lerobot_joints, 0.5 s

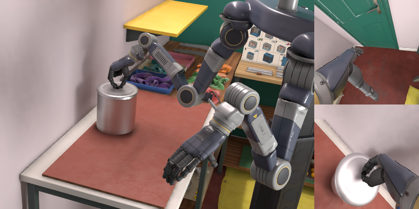R joints 29 28 26 94 9 -89 -34, 439 -509 212, 1 0 -100, 94 -33 1, 11, tips 16 33 124, 23 60 125, 6 57 125, -11 43 56, -22 42 51. L joints 33 27 -17 118 12 -107 2, 456 301 301, 0 0 -100, -98 -19 0, 96, tips 15 29 113, 21 -123 113, 4 -123 114, -13 -124 111, -29 -119 91. Torso joints 728. Base. Camera 896 1106 910, -34 -84 -42, -94 33 9
{"right_j1.pos": 28.6, "right_j2.pos": 28.5, "right_j3.pos": 26.5, "right_j4.pos": 93.9, "right_j5.pos": 9.1, "right_j6.pos": -88.5, "right_j7.pos": -33.9, "right_grip.pos": 11, "right_thumb_x.pos": 15.5, "right_thumb_y.pos": 32.6, "right_thumb_z.pos": 123.6, "right_index_x.pos": 23.3, "right_index_y.pos": 59.8, "right_index_z.pos": 125.3, "right_middle_x.pos": 6.4, "right_middle_y.pos": 57.2, "right_middle_z.pos": 124.9, "right_ring_x.pos": -10.6, "right_ring_y.pos": 42.8, "right_ring_z.pos": 56.2, "right_little_x.pos": -21.9, "right_little_y.pos": 42.0, "right_little_z.pos": 51.1, "left_j1.pos": 33.5, "left_j2.pos": 27.4, "left_j3.pos": -16.9, "left_j4.pos": 118.4, "left_j5.pos": 11.6, "left_j6.pos": -107.0, "left_j7.pos": 2.2, "left_grip.pos": 100, "left_thumb_x.pos": 14.9, "left_thumb_y.pos": 29.3, "left_thumb_z.pos": 113.0, "left_index_x.pos": 21.1, "left_index_y.pos": -122.7, "left_index_z.pos": 113.1, "left_middle_x.pos": 3.7, "left_middle_y.pos": -123.2, "left_middle_z.pos": 114.0, "left_ring_x.pos": -12.5, "left_ring_y.pos": -123.6, "left_ring_z.pos": 110.6, "left_little_x.pos": -28.8, "left_little_y.pos": -118.5, "left_little_z.pos": 90.9, "t1.pos": 727.5, "forward.pos": 0.0, "left.pos": 0.0, "turn_left.pos": 0.0}

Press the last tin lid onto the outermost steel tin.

{"right_j1.pos": 28.6, "right_j2.pos": 28.7, "right_j3.pos": 26.4, "right_j4.pos": 94.1, "right_j5.pos": 9.0, "right_j6.pos": -88.9, "right_j7.pos": -33.7, "right_grip.pos": 0, "right_thumb_x.pos": 17.2, "right_thumb_y.pos": 43.0, "right_thumb_z.pos": 120.8, "right_index_x.pos": 22.9, "right_index_y.pos": 54.2, "right_index_z.pos": 123.5, "right_middle_x.pos": 6.3, "right_middle_y.pos": 54.1, "right_middle_z.pos": 123.6, "right_ring_x.pos": -10.8, "right_ring_y.pos": 43.1, "right_ring_z.pos": 56.1, "right_little_x.pos": -21.5, "right_little_y.pos": 42.1, "right_little_z.pos": 51.1, "left_j1.pos": 33.6, "left_j2.pos": 27.3, "left_j3.pos": -16.8, "left_j4.pos": 118.5, "left_j5.pos": 11.6, "left_j6.pos": -107.0, "left_j7.pos": 2.1, "left_grip.pos": 100, "left_thumb_x.pos": 14.4, "left_thumb_y.pos": 29.5, "left_thumb_z.pos": 112.8, "left_index_x.pos": 21.1, "left_index_y.pos": -122.5, "left_index_z.pos": 113.2, "left_middle_x.pos": 3.7, "left_middle_y.pos": -123.2, "left_middle_z.pos": 113.9, "left_ring_x.pos": -12.5, "left_ring_y.pos": -123.4, "left_ring_z.pos": 110.7, "left_little_x.pos": -29.2, "left_little_y.pos": -119.8, "left_little_z.pos": 89.5, "t1.pos": 727.7, "forward.pos": -0.2, "left.pos": 0.0, "turn_left.pos": 0.0}
